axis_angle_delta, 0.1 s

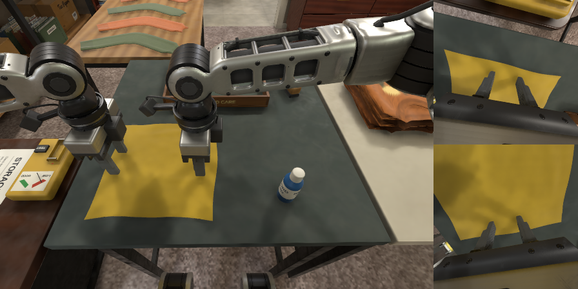R 367 35 20, 0 0 -100, 100 0 0, 46. L 370 216 21, 0 -1 -100, 100 -1 0, 46. Base. Head 0 52. Camera 116 0 390, 62 0 -78, 0 -100 0

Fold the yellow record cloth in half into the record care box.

right position: 0.0 0.0 -0.3; rotation: 0.92 0.08 -0.38 0.1
left position: 0.0 0.0 -0.3
base: 0.0 0.0 0.0
